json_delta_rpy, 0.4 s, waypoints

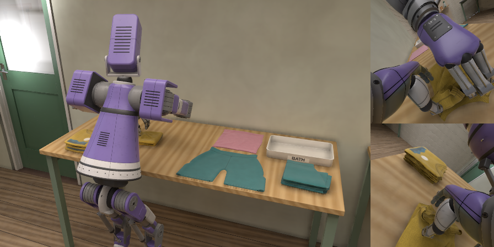R 401 183 56, 1 -10 -100, -9 99 -10, 68, tips 15 6 125, 21 88 126, 4 88 126, -13 89 122. L 502 188 57, 2 -13 -99, -8 99 -13, 68, tips 15 -5 124, 21 -88 126, 4 -88 125, -13 -89 122. Base. Camera -1122 -771 879, 85 34 -39, 37 -93 -1

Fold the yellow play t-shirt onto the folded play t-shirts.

{"right": {"position": {"x": -1.1, "y": 1.2, "z": -22.7}, "rotation": {"roll": -1.7, "pitch": -0.3, "yaw": 0.1}, "grip": 0.68, "thumb": {"thumb_x": 0.0, "thumb_y": 1.9, "thumb_z": 0.0}, "index": {"index_x": 0.0, "index_y": 1.0, "index_z": 0.0}, "middle": {"middle_x": 0.0, "middle_y": -1.0, "middle_z": 0.0}, "ring": {"ring_x": 0.0, "ring_y": -5.0, "ring_z": 0.0}}, "left": {"position": {"x": -0.4, "y": 1.9, "z": -23.9}, "rotation": {"roll": -1.4, "pitch": -0.2, "yaw": 0.0}, "grip": 0.66, "thumb": {"thumb_x": -0.1, "thumb_y": -3.8, "thumb_z": 0.0}, "index": {"index_x": 0.0, "index_y": 0.7, "index_z": 0.0}, "middle": {"middle_x": 0.0, "middle_y": 1.0, "middle_z": 0.0}, "ring": {"ring_x": 0.0, "ring_y": 6.0, "ring_z": 0.0}}, "base": {"forward": -0.1, "left": 0.0, "turn_left": 0.0}}
